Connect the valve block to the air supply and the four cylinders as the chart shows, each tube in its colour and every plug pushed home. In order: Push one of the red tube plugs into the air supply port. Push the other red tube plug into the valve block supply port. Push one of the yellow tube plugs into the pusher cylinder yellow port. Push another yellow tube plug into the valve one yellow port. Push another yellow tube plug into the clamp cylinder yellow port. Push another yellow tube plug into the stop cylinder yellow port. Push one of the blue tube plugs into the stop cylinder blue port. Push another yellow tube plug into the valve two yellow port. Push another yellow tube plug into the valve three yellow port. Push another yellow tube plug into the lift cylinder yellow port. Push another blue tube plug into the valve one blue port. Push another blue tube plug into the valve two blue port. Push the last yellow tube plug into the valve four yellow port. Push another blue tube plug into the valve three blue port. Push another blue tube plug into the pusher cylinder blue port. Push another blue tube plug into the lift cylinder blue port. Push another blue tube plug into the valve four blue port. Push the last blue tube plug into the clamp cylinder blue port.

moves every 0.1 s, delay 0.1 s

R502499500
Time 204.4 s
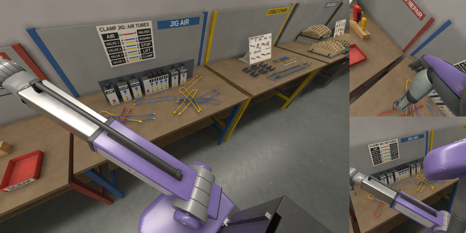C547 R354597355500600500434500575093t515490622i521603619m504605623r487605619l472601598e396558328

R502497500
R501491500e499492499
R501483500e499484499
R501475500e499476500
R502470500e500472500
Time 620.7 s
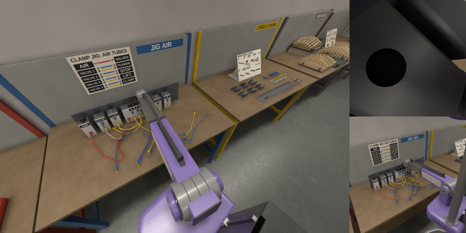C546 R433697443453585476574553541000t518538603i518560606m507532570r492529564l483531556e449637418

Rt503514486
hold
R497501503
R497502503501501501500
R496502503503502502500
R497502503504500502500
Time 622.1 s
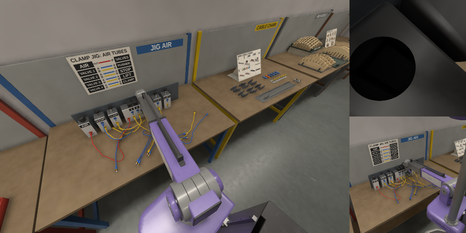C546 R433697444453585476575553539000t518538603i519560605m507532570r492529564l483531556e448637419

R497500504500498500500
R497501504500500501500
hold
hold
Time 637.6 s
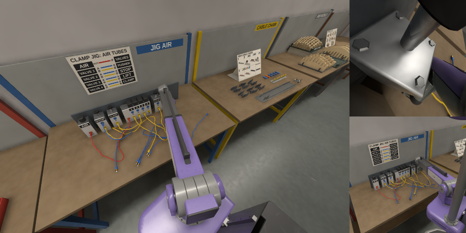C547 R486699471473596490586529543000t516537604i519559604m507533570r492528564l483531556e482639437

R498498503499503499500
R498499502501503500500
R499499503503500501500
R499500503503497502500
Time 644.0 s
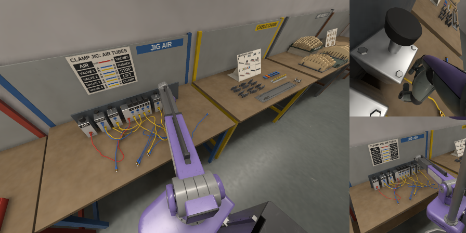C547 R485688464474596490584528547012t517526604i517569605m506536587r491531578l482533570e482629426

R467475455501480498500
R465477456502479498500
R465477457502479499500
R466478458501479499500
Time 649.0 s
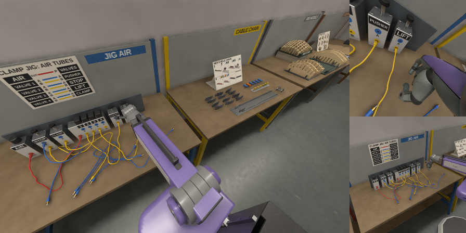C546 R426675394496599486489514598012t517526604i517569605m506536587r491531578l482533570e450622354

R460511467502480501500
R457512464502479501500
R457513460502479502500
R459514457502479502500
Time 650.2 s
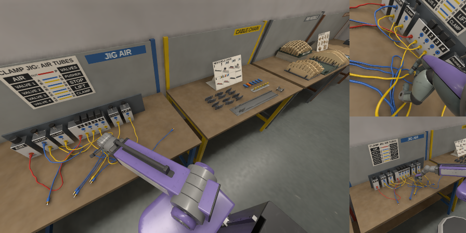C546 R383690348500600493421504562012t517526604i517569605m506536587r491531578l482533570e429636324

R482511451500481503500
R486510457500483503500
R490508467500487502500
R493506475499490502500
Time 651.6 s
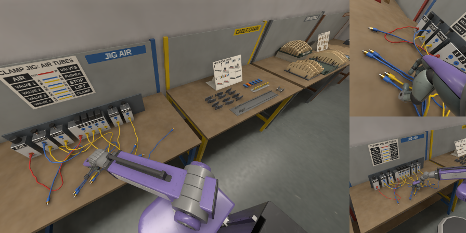C548 R377701320498600493406500534012t517526604i517569605m506536587r491531578l482533570e429645309

hold
R501500499t500502500i500498500
R500503492500500499500i500498499
R499506484499502498500t501506498i501494497m500499498r500499497l501499499
R497509476499503498500t500502500i500499500m500501500r500500499l500500501
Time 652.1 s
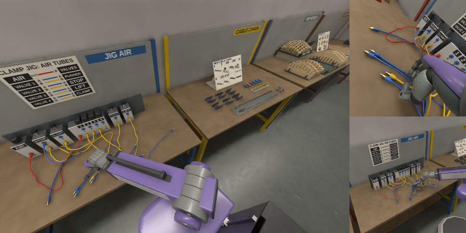C546 R375697323499600493407501536008t517528604i518567604m506536586r491531578l482532570e426641311

R497511472499504497500t501503499i501496499m500500499r500500499l501500500
R497513469499504497500t500498501i500501501m500501501r500500501l500501502
R497513470498504497500t500499501
R497514476l500500501
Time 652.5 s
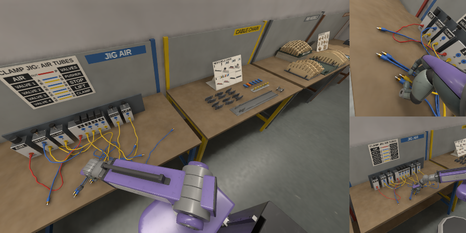C548 R376707306502600492408505539007t518529604i518565604m507536586r491531578l482532570e426649297

R498515483499502498500
R499515491
R500512495
R500507499
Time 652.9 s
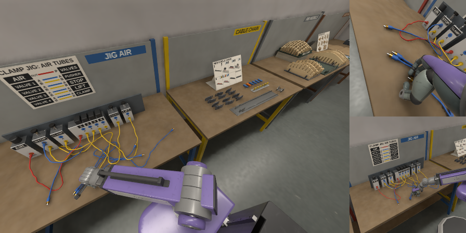C548 R375713302504600491409507541007t517529604i518566605m507537586r491531579l482532570e424653294

R501503500
R503502502
R505501502i499502502
R508500501
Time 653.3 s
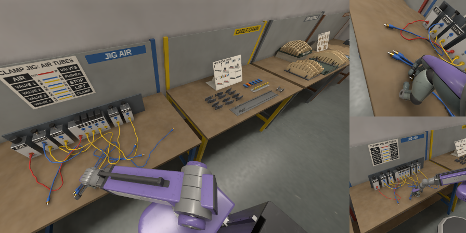C548 R375713302503600491409507541007t517529604i518565604m507536586r491531579l482532570e424654294

R511500499
R513501497
R512501497
R507500501
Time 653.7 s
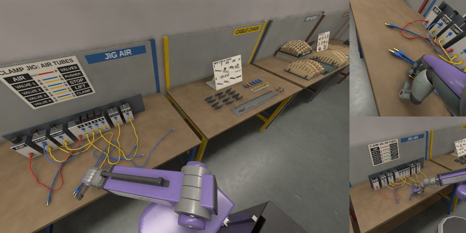C548 R379713301503600491409507541008t517529604i518567605m507537586r491531579l482532570e428653293

R502500505
R500501508
R500500509
R502500509
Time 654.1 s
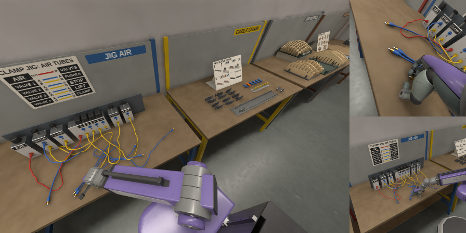C548 R379713303504600491409507541007t517529604i518565605m507537586r491531579l482532570e428653295

R502500509i499503502
R503501508
R503501509
R504501509500500500500
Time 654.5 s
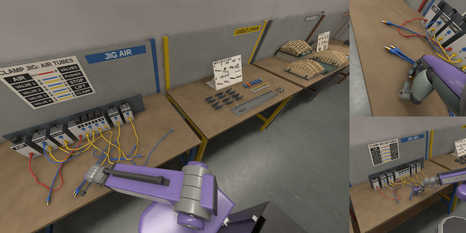C548 R380713306503600491409507541007t517529604i518566605m507537586r491531579l482532570e428653297

R504500509
R503500506i499503502
hold
hold
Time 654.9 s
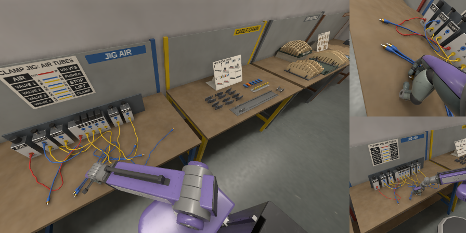C548 R380713308503600491409507541007t517529604i518566605m507537586r491531579l482532570e429653298

R501501501i499503501
hold
Ri499504501
R500501501
R498501502500500501500
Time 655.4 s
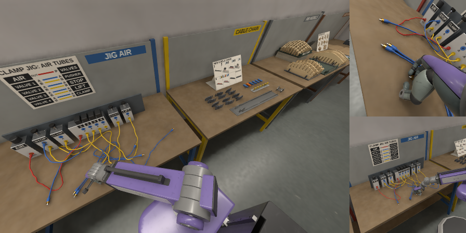C548 R380713308503600491409507541007t517529604i518566605m507537586r491531579l482532570e429653298

R494501504
R492501505501500502500
R491501505501500502500
R493500504501500502500
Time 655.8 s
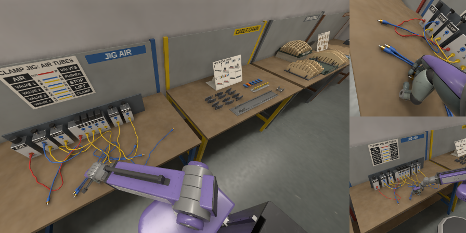C546 R375708314501600492410504542008t517529604i518566605m507537587r491531579l482532570e424649303

R494500503501500502500
Ri499503502
hold
hold
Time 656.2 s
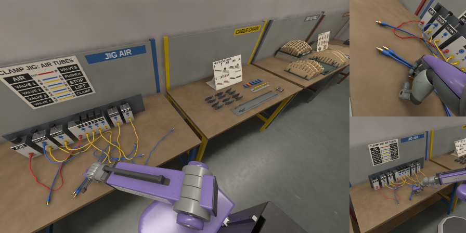C546 R373708315499600493409502542008t517529604i518567605m507537587r491531579l482532570e424650304

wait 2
Ri499502501
R499500496
R497500491499500499500
R495501487i499501501
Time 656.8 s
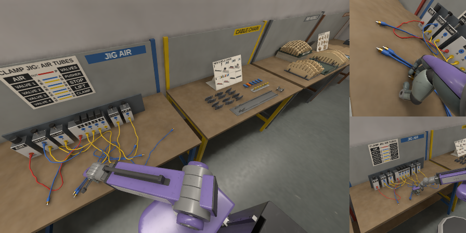C546 R373708314499600493410502543008t517529604i517568605m507537587r491531579l482532570e423650303

R495501486
R496500487
R497500489500500499500
hold
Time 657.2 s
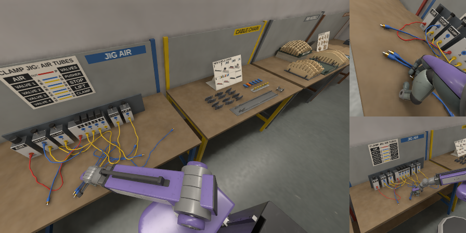C546 R371708309500600493410503543008t517529604i517568606m507537587r491531579l482532570e421650299

Ri500500501
hold
R501501500
hold
Ri500499500
hold
R500501500
R497501502500500501500
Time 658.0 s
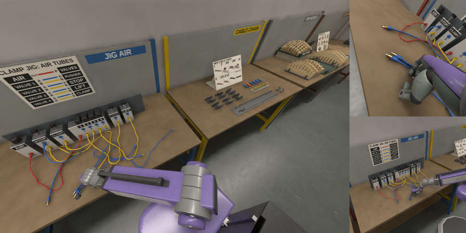C546 R371708308500600493410503543008t517529604i518567605m507537586r491531579l482532570e421650298

R496501504
R495500506501500502500
R498500508i499502501
R501500511i499503501
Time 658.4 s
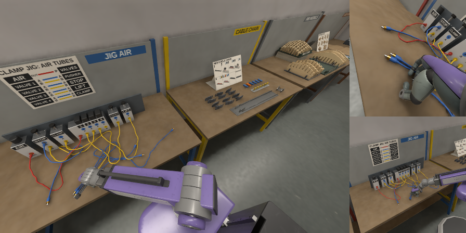C548 R371713304498600493409501541007t517529604i518565605m507537586r491531579l482532570e422655295

R506500514500500501500
R508500516500500502500
R508500517
R508500518
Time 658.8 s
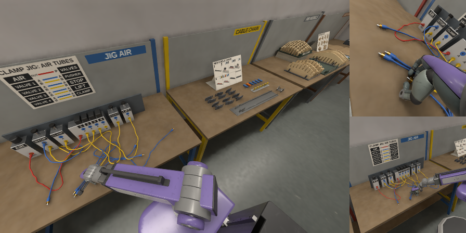C548 R373713309497600494409499541007t517529604i518566605m507537586r491531579l482532570e425655299

R507500515501500500500
Ri499502501
R502500503
hold
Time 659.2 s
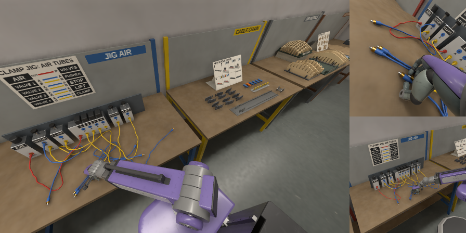C548 R375713313496600494409499541008t517529604i518567605m507537586r491531579l482532570e426655302

hold
R502501502
R504501505
R506501507
R505500507
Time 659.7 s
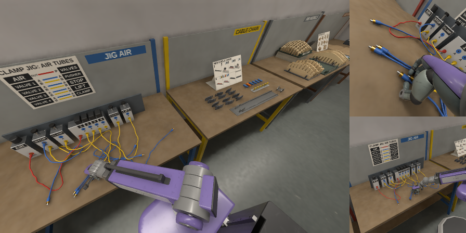C548 R375713314496600494409499541008t517529604i518567605m507537586r491531579l482532570e427656303

R504500506
hold
R500500500
R497500495
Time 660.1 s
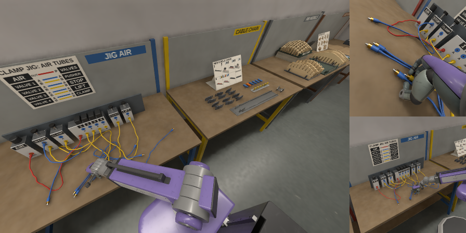C548 R376713316496600494409499541008t517529604i518567605m507537586r491531579l482532570e428655304

R496500493i500501501
R497500492
R498500494
hold
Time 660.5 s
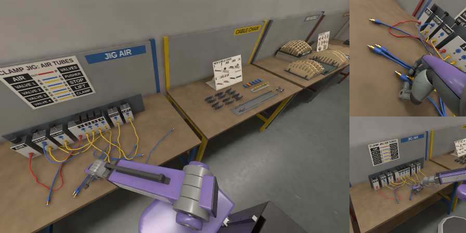C546 R373708319496600495410499543008t517529604i518567605m507537586r491531579l482532570e424651306

hold
Ri499500501
hold
hold
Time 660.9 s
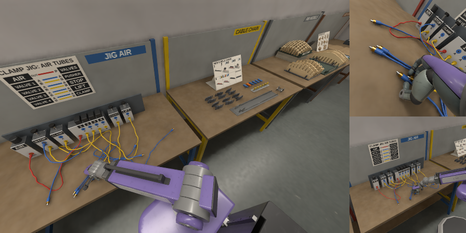C546 R372708319496600495410499543008t517529604i518567605m507537586r491531579l482532570e424651306

Ri499500500
hold
R500501498t500504500i500496499
R498501495t500505500i501495499
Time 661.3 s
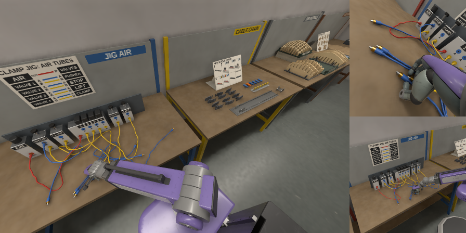C546 R372708319496600495410499543008t517529604i518567605m507537586r491531579l482532570e424651306

R498501493
Ri501496500
R500501498t501496500i501496499
Ri500496499
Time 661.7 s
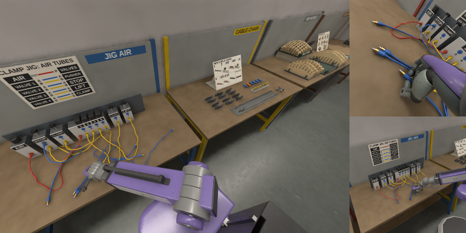C546 R372708317496600495410499543000t517534604i519561604m507537586r491531579l482532570e423651305

Rt501503498i500495498m500499499r500500498l501500499
Rt501512496i501491495m500498496r500499496l501499497
Rt502517493i503487491l502499496
Rt502514493m500498496r500499496l502499496
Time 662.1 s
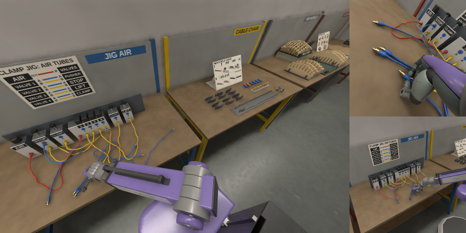C548 R374714311496600494409499541000t517534603i519558603m507535584r491531577l482532568e426656300

Rt502516492i503485490m500498496r500499496l502500496
Rt502514493i503486491m500498496r500499496l501499496
Rt502515492i503485490m500499496r500499496l501499496
Rm500499496r500499496l500499496
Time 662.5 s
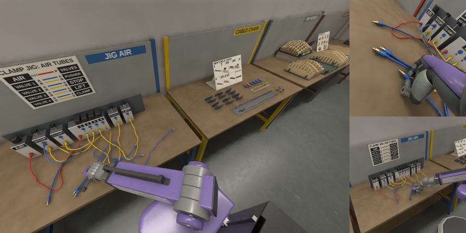C546 R372709317496600494410499543000t517536603i519558603m507533580r492530573l484531563e423651305

Rt501511494i502488492l500500498
Rt501504498i501496498m500500501r500500501l500500501
Rt500499500i499500500
Ri499500500m500501503l500500502
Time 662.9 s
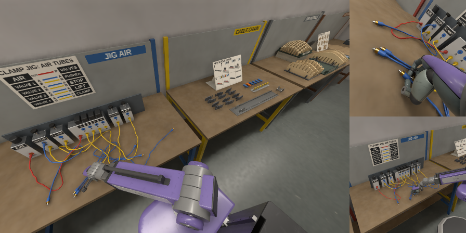C546 R372709317496600494410499543000t517536603i520560604m507533577r492529571l483530561e423651305

Rt500498500i499500500
Rm500500501
Rt500496501i500503500
Rt500493502i499507501m500501502r500501502l500501503
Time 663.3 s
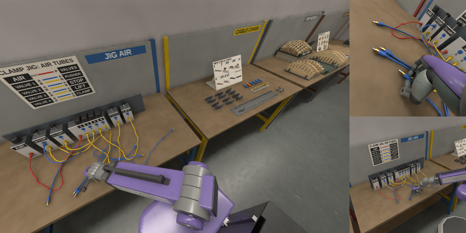C546 R371709317496600495410499543000t517534603i519560604m507533580r492529572l483530562e423651305

Rt500492502i499508501m500501503r500501503
Rt500493502i498507502r500501503l499502505
Rt500494501m500501503r500501503l499501504
Rt500498501i499502501m499502505r500501503l499501506
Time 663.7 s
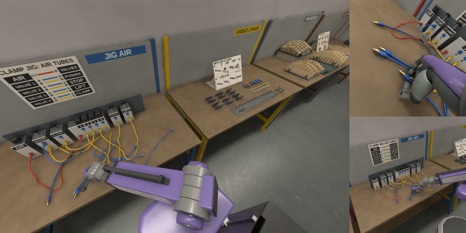C546 R371708317496600495410499543007t517528604i518567604m507534582r492530575l483531566e423651305

Rt501502500i500499500m499502503r500501502l500501504
R500501500t501508498i501494498m500500499r500500497l501500500
R500501498t501512496i502489496m500498496r500499496l501499496
Rt501511496i502489495m501498496l502499496
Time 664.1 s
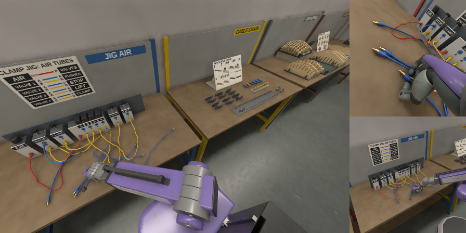C546 R371709317496600495410499543004t518531603i518564603m506535584r492531577l482532569e423651304

Rt501506498i501494498m500498496r500499496l502499496
Rt500501501i500500501m500499496r500499496l502500496
Rt500496502i499504502m500499496r500499496l501499496
Ri499504502m500500498r500499496l500501499
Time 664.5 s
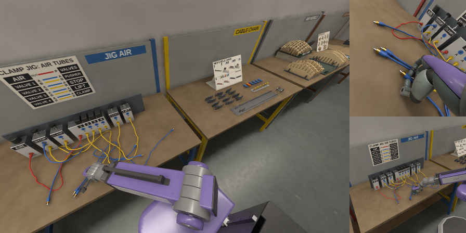C548 R374714311496600494409499541000t518535602i519560603m507533579r492530572l484531563e426656299

Rm500501502r499500500l499501503
Rt500497501i499504502m500502505r499501503l499501506
hold
R500501499t500505499i500496499m500502504r500501503l500501504
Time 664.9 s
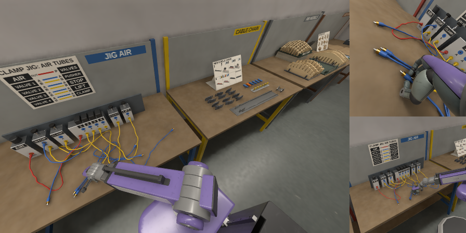C548 R374713311496600494409499541002t518531603i518563604m507534581r491530574l482531565e425656300

R499502498t501511496i502490496m500500499r500500498l501500500
R499502497t502517493i503485492m500499496r500499496l501500497
Rt502515493i503486492
Rt502515493m500499496r500499496l501500496
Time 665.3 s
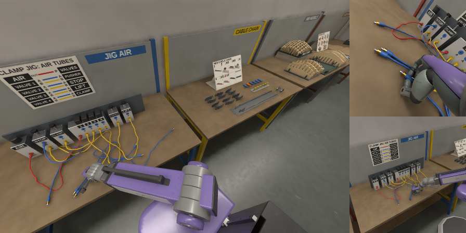C546 R371709315496600495410499543000t517536602i519559603m507534580r491530573l483531565e422651303

Rm500499496r500499496l501500496
Rm500499496r500499496
Rm500499496r500499496l501500496
Rm500499496r500500496
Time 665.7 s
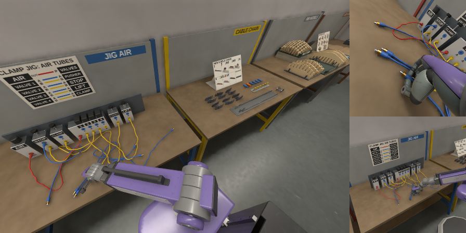C546 R371709315496600495410499543000t517537602i519559603m507533576r492529569l483531560e422651303

Rm500499496r500500496
hold
Rm500500497r500500497
hold
R500500500
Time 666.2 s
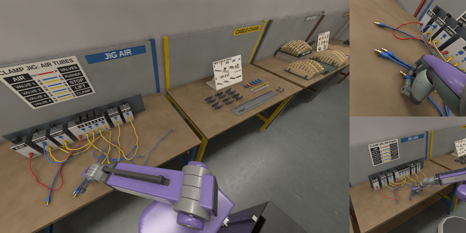C546 R371709315496600494410499543000t517537602i519559603m507532570r492528565l483531557e422651303

R501495500
R501488501
R504478502499504500500
R507471505498509499500
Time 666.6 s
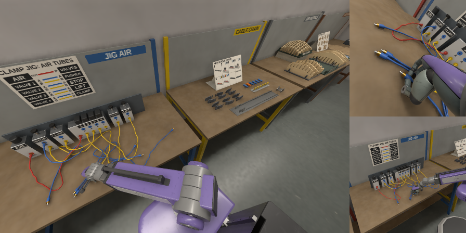C548 R374710310496600494409499542000t517537603i519560603m507532570r492528565l483531557e426653299

R512472507496516498500
R511481507496515498500
R507491505498510499500
hold
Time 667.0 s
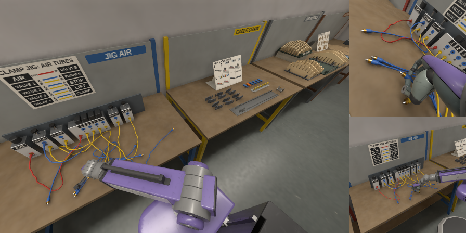C548 R377702312497599490418503557000t517537603i519560603m507532570r492528565l483531557e427646298

hold
hold
hold
hold
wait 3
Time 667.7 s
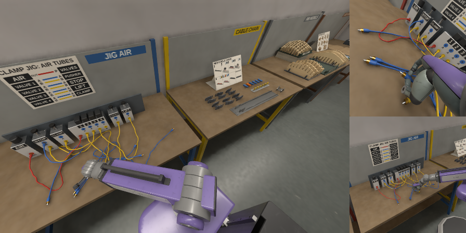C548 R377702312497600491418503557000t517537603i519560603m507532570r492528565l483531557e427646298

B501503500
B503513500
B506528500
B508543500
B510554500
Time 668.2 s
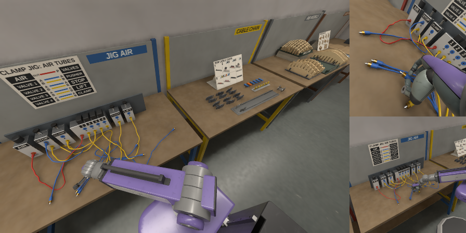C548 R373702310497599490418503557000t517537603i519560603m507532570r492528565l483531557e420646294

B512558500
B513559500
B512557500
B509549500
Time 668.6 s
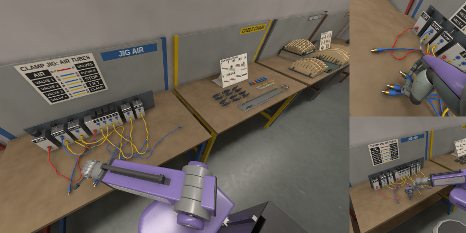C547 R372698312497600491419503558000t517537603i519560603m507532570r492528565l483531557e419642296

B507537500
B504522499
hold
hold
